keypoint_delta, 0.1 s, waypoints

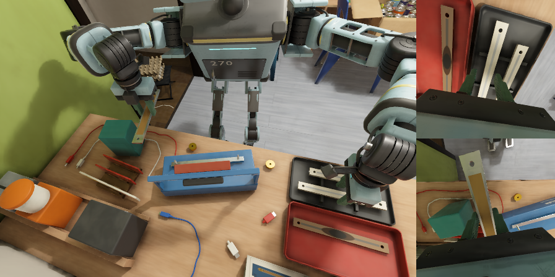R -252 452 427, 0 100 0, 100 0 -9, 31. L 309 567 173, 0 100 -1, 31 1 95, 40. Camera 624, -9 82 56, 99 11 0

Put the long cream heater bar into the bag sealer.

R500501500511500498490499500 L501506506501500501501501501
